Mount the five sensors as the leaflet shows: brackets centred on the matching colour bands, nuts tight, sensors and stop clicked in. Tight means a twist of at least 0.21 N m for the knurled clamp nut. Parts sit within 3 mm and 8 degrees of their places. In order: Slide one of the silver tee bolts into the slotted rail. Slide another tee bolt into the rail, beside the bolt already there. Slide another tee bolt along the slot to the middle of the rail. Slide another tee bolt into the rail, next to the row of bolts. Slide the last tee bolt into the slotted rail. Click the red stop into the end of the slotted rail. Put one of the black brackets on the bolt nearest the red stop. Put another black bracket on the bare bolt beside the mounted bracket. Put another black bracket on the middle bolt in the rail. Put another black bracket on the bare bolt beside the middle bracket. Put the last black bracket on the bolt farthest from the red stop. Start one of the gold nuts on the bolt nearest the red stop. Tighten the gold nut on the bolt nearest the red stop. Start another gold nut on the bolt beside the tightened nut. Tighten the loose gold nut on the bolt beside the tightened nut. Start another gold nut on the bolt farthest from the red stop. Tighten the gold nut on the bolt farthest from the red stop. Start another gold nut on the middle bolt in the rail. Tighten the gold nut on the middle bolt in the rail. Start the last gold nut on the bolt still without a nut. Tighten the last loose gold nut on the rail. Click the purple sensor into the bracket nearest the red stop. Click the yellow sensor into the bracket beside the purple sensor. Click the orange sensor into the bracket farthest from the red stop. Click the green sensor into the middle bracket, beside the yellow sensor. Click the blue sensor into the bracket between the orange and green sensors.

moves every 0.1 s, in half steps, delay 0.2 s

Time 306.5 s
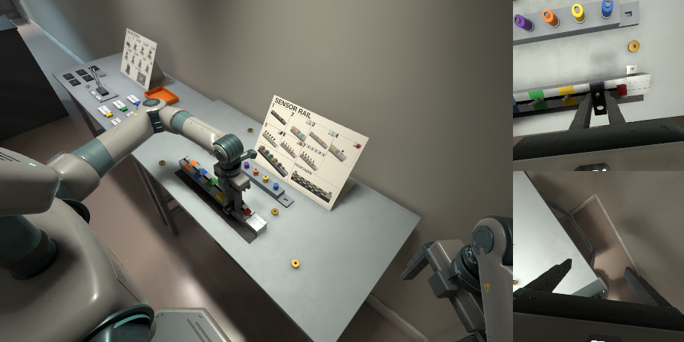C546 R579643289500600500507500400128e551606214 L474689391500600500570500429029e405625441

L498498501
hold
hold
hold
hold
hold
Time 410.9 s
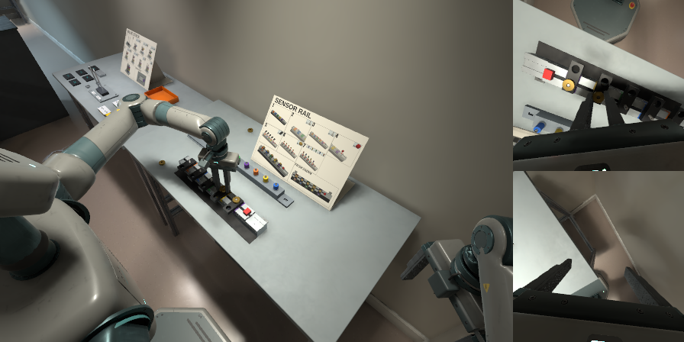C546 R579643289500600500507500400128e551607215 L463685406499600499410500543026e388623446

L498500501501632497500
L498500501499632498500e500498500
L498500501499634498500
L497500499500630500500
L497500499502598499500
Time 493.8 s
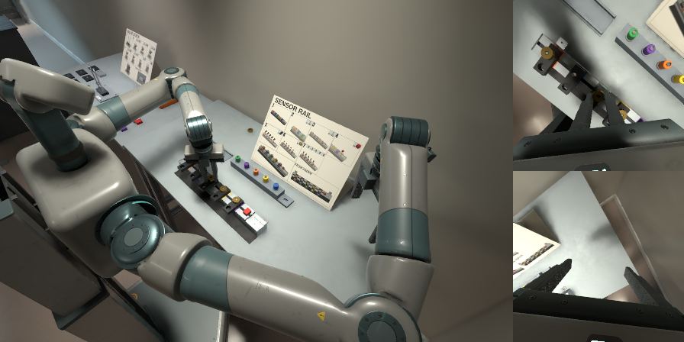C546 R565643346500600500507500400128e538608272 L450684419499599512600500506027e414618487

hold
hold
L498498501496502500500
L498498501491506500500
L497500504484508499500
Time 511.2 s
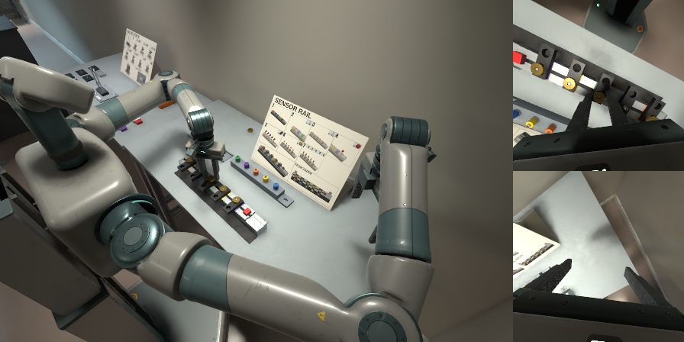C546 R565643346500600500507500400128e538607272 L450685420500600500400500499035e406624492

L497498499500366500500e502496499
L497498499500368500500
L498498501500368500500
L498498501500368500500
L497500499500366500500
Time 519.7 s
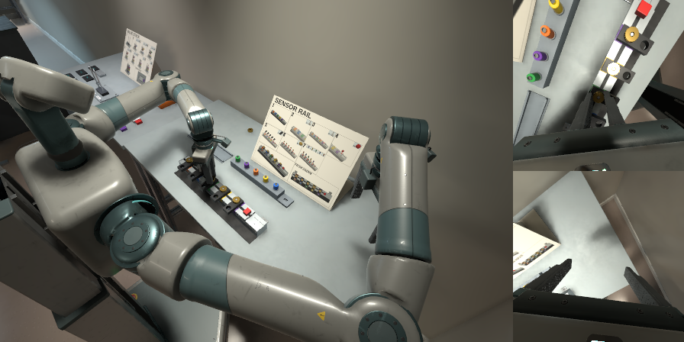C546 R565643346500600500507500400128e538607272 L450685420500600500461500408027e406623492

L498498501502634499500
L497498499501634497500
L498498501501632497500
L498498501499632498500
L498498501500632500500
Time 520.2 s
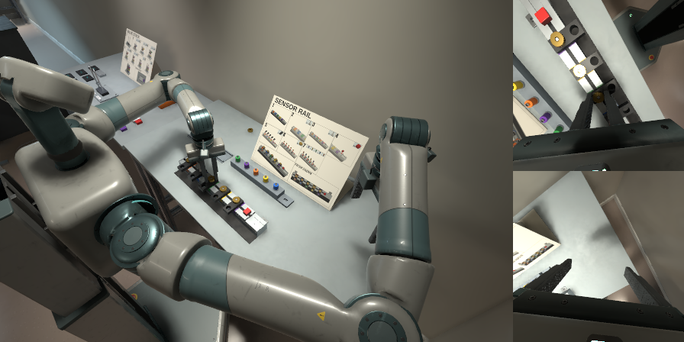C546 R565643346500600500507500400128e538607272 L450685420500600500401500487027e406623492

L498498501500634500500
L498498501501634497500
L498498501499634498500
L498498501499632498500
L498498501500632500500
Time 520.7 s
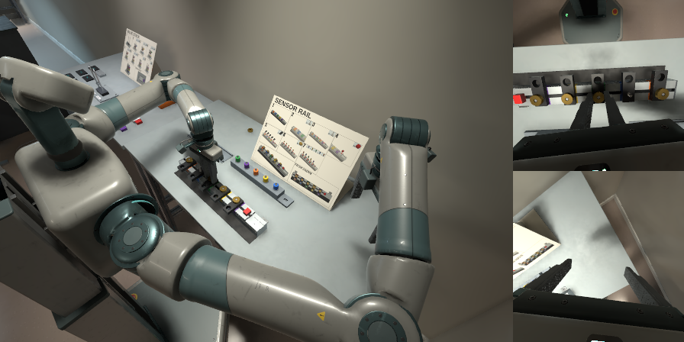C546 R565643346500600500507500400128e538607272 L450685420500600500438500579027e406623492

L498498501500634500500
L498498501500634500500
L497498499499634498500
L497498499499634498500
L498498501499614498500
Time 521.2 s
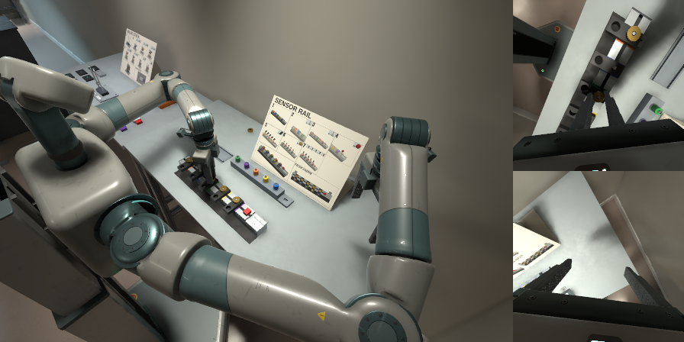C546 R566643346500600500507500400128e538607272 L450685420500600500536500593026e406623492

L498498501500574500500
L498498501500528500514
L498498501500490500509
L498498501500470500500
L496498500500460500500
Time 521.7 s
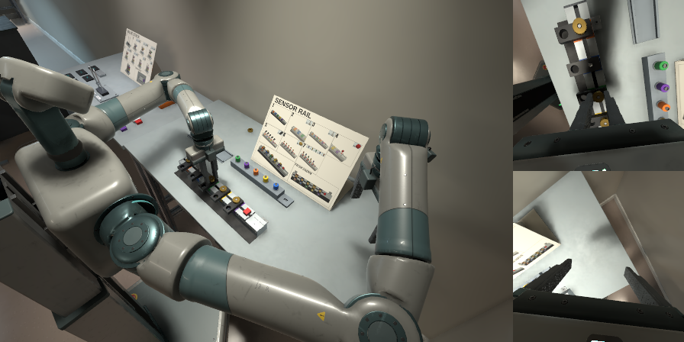C546 R565643346500600500507500400128e538607272 L450685420500600500576500565035e406624492

L496498500500458500500
L497498499500458500500
L497500499500444500500
L497500499500418500500
L497498499500392500500
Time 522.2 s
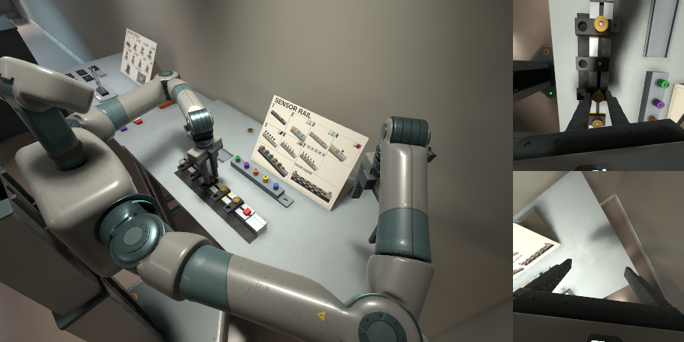C546 R565643346500600500507500400128e538607272 L450685420500600500550500587035e406624492

L498498501500378500500
L498498501500374500500
L498500501500374500500e500494500
L497498499502374499500
L497498499502372499500
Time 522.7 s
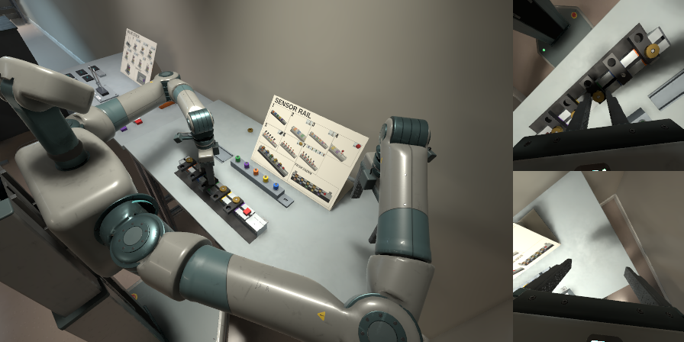C546 R565643346500600500507500400128e538607272 L450685420500600500463500593035e406624492

L497498499500372500500
L498498501500372500500
L496498502500394500500
L496498500500436500500
L497498499500474500500
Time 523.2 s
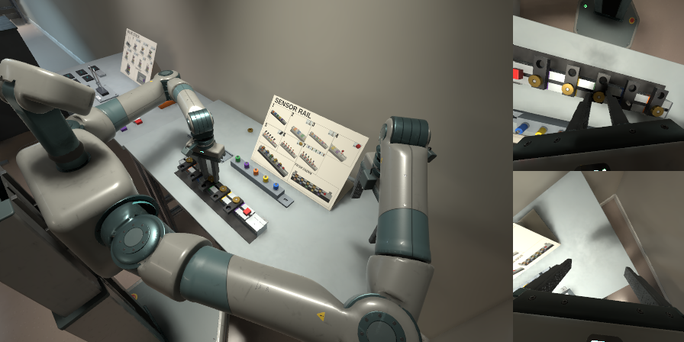C546 R565643346500600500507500400128e538608272 L450685420500600500402500522035e406623492

hold
hold
hold
L496500500500536500477
L496498500500574500500
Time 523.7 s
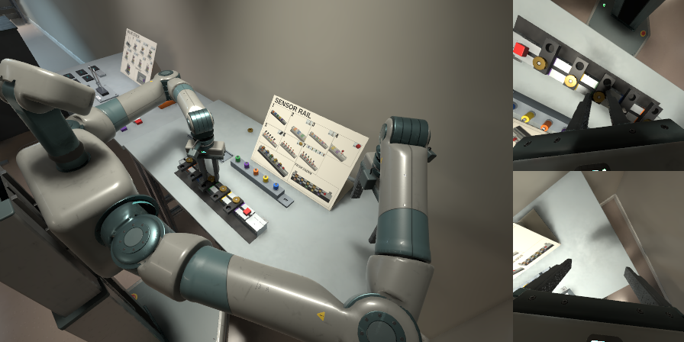C546 R565643346500600500507500400128e538608272 L450685420500600500401500510035e406623492

L497498499499600498500
L498498501499600498500
L498498501499580498500
L498498501500556500500
L497498499500538500500
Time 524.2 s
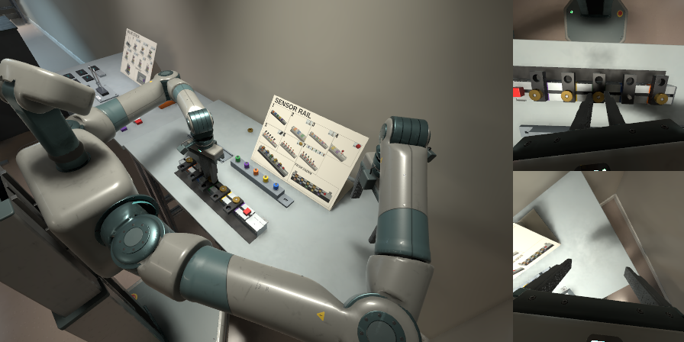C546 R565643346500600500507500400128e538608272 L450685420500600500426500567028e406623492

L497498499500532500500
L497498499500530500500
L497498499500534500500
L497498499500550500500
L498498501499570498500
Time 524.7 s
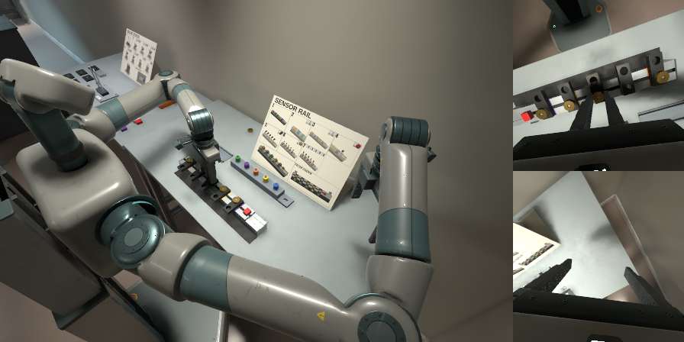C546 R565643346500600500507500400128e538608272 L450685420500600500447500585027e406623492

L498500501499584498500
L498500501499586498500
L497498499500476500500
hold
hold
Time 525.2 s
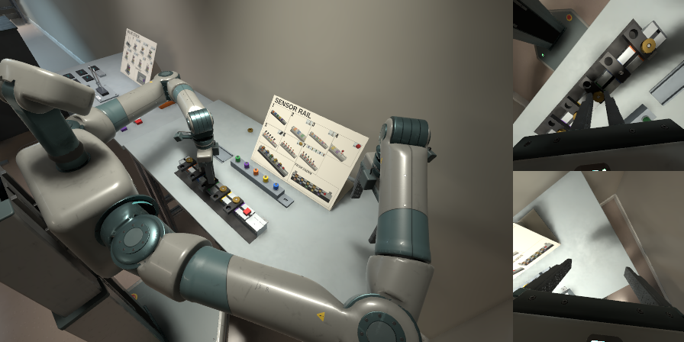C546 R565643346500600500507500400128e538608272 L450685420500600500491500600026e406624492

hold
hold
L497498499500528500500
L497498499502560499500
L496498500502584499500
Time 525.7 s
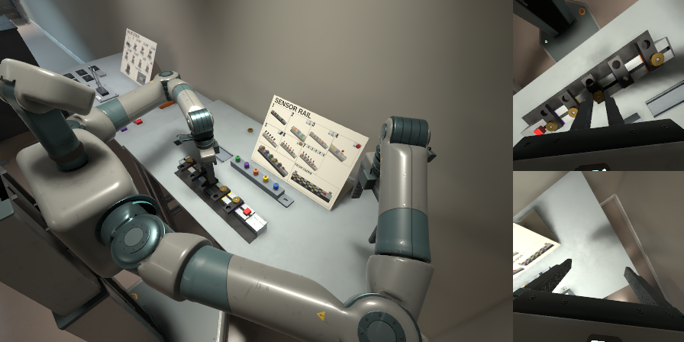C546 R565643346500600500507500400128e538608272 L450685420500600500471500596026e406624492

L496498500500586500500
L496498502500560500500
hold
L496498502500510500500
hold
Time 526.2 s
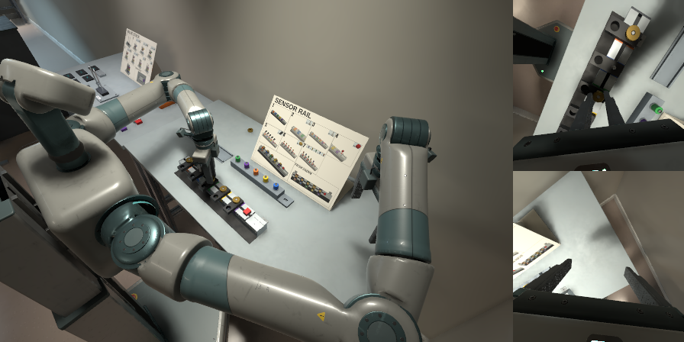C546 R565643346500600500507500400128e538608272 L450685420500600500520500598026e406624492

hold
L498498501500502500515
L498498501500502500514
hold
hold
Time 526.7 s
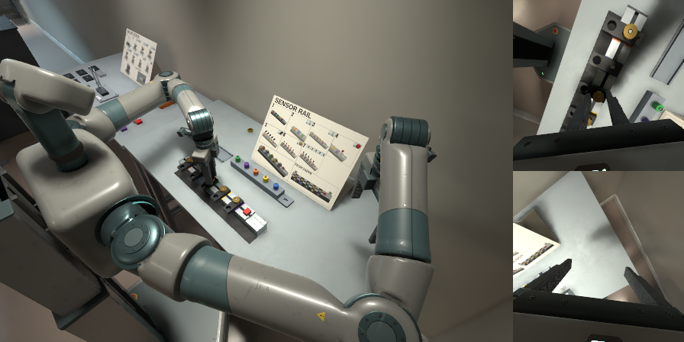C546 R565643346500600500507500400128e538608272 L450685420500600500522500598040e406624492

L497496499
L495482498
L496468495500494500500
L512464479500468500500
L534470460500440500500
L551482445500418500500
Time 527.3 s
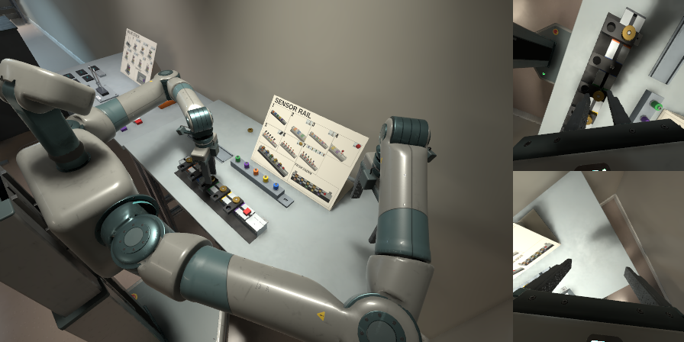C546 R565643346500600500507500400128e538608272 L450681419500600500520500598040e407621491

L558494440500412500500
L547514449502424499500
L534530464501444497500
L516534482499470498500
L506526493499488498500
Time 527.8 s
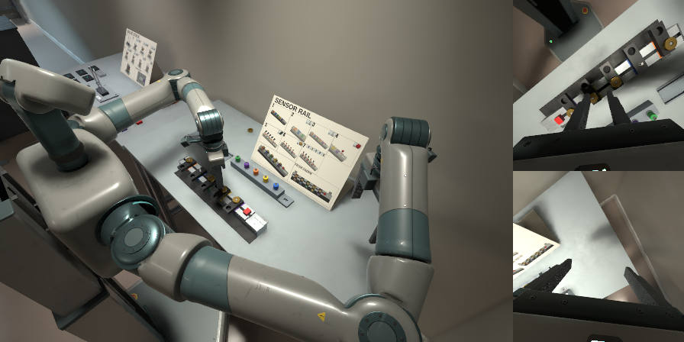C546 R566643346500600500507500400128e538608272 L461680408499600500462499593040e422620481

L499514498
L497504499499500498472
L497500499500500500500
hold
hold
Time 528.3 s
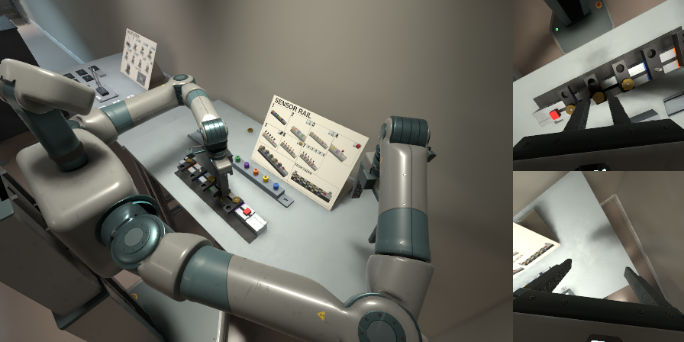C546 R565643346500600500507500400128e538608272 L463685406500600500454500589027e422622481

L497498499500506500500
L497498499500530500500
L497498499500560500500
L497498499499582498500
L497500499499584498500
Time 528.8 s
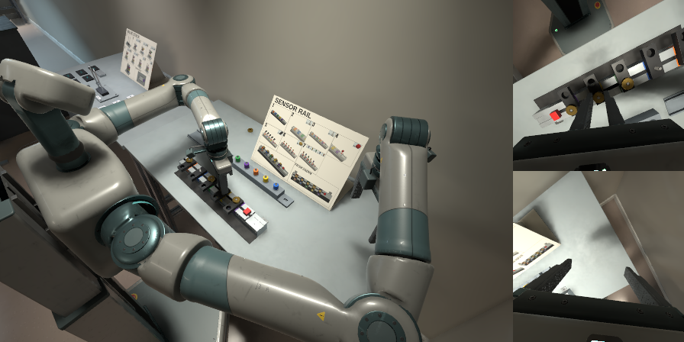C546 R565643346500600500507500400128e538608272 L463685406499600500463500593028e423622480

L497500499500560500500
L497500499500530500500
hold
hold
hold
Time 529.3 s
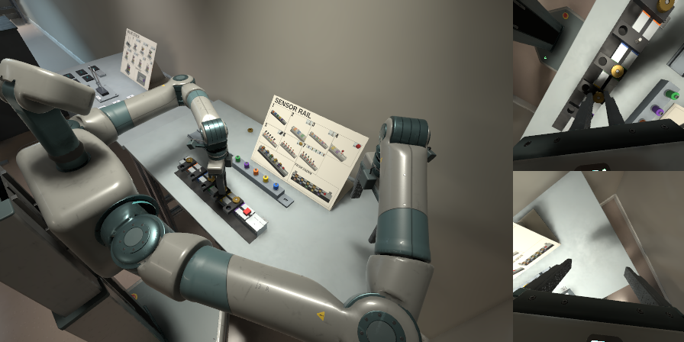C546 R565643346500600500507500400128e538608272 L463685406500600500507500600026e422622481

L497498499500502500514
hold
hold
L498498501
L498490501
